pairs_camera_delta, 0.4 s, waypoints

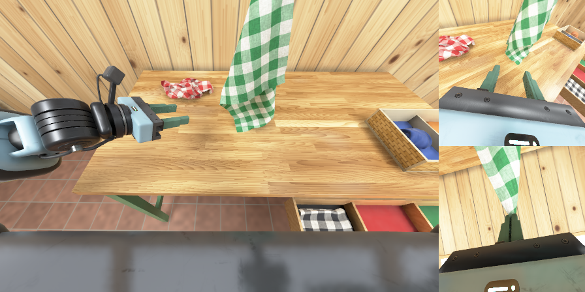R 108 -369 182, -2 -42 91, -100 2 -1, 2. L -110 -85 389, 68 -25 69, 66 61 -43, 50. Base. Head 0 55. Camera 1251, 0 -57 -82

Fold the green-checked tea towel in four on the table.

R: position x=+0 y=+0 z=+0 rotation rx=+0.3 ry=+0.2 rz=-0.1 grip=-2 | L: position x=+0 y=+0 z=+0 | base forward=+0 left=+0 turn_left=+0.0 | head pan=-0.2 tilt=-0.1
